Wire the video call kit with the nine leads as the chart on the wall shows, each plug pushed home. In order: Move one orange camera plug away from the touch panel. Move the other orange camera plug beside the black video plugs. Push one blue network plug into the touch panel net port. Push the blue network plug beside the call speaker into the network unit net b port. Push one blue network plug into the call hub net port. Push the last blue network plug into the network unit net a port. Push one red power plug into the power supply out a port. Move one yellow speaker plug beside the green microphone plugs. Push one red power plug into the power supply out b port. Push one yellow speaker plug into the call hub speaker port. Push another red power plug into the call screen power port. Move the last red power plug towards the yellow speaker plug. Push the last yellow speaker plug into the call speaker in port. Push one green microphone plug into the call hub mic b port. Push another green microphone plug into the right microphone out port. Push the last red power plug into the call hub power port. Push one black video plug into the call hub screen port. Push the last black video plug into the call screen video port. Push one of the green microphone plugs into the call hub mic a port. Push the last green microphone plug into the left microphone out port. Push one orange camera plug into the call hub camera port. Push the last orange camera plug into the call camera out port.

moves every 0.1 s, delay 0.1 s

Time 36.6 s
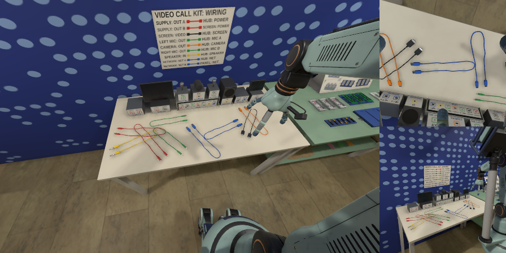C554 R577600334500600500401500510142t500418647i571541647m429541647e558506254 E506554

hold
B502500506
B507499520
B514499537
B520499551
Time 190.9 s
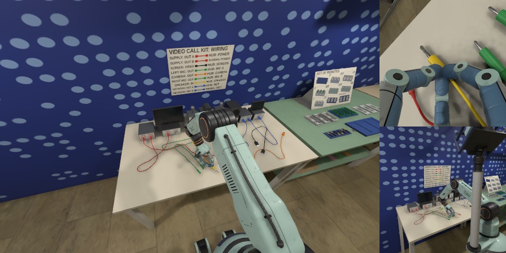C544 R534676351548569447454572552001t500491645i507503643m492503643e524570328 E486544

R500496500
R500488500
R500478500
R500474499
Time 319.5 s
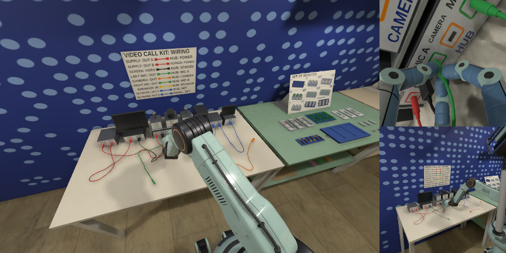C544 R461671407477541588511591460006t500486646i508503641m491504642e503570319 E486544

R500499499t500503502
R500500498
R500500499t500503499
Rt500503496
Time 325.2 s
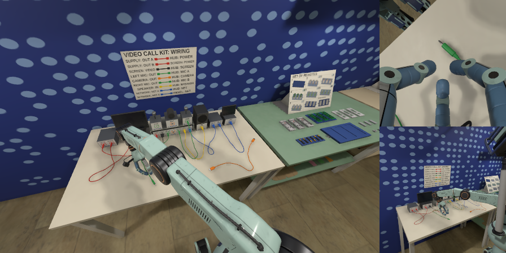C544 R446665333542578453448563558021t500482646i516510647m484509647e483597307 E486544

R504515485
R503517491500501500500
R501517497
R500515500
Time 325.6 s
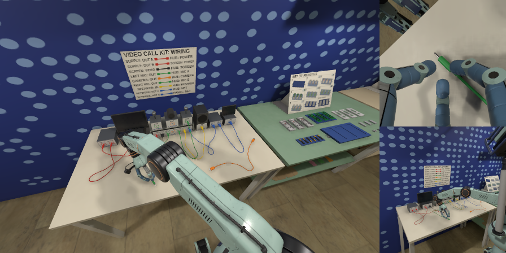C544 R447672328542578453449563558021t500482646i516510647m484509647e483590306 E486544

R500511500
R500508500
hold
hold
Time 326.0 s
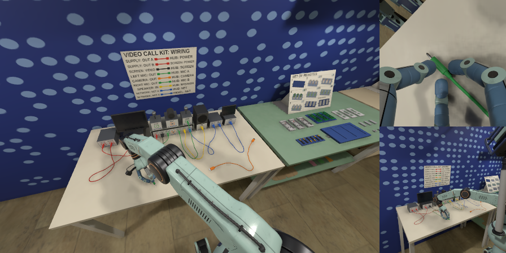C544 R447676328542578453449563558019t500482646i515507646m484507646e482594306 E486544

hold
Rt500505500i486494494m514494493
Ri486494493m515494492
hold
Ri493498496
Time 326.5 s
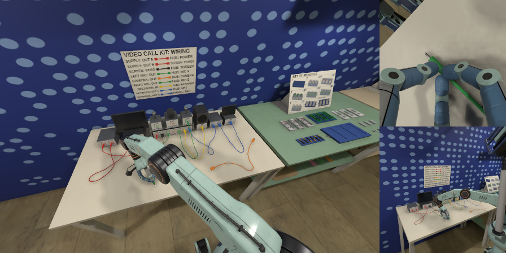C544 R447677328542578453449563558004t500486646i508503642m492502642e483594306 E486544

R500500500
Rm508499496
hold
Ri493500497
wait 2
R500494500
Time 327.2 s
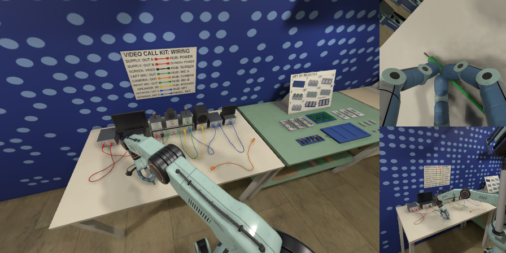C544 R447677328542578453449563558004t500486646i508503642m492502642e483594306 E486544

R500487500
R500478500
R500474500
R500481500
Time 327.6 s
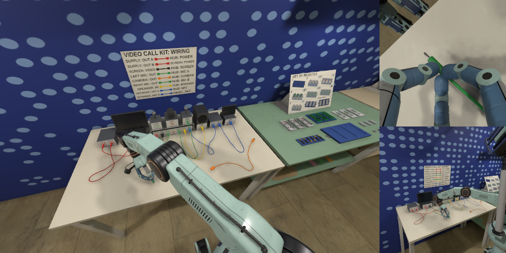C544 R447670328541578453449563558004t500486646i508503642m492502642e483590306 E486544

hold
hold
hold
R501490508502495503500
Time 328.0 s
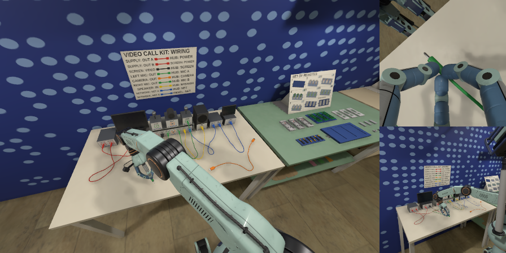C544 R447666328542578453449563558004t500486646i508503642m492502642e483586305 E486544

R502480515504488508500
R502478521506481512500
R503482525507475513500
R503486526508472512500
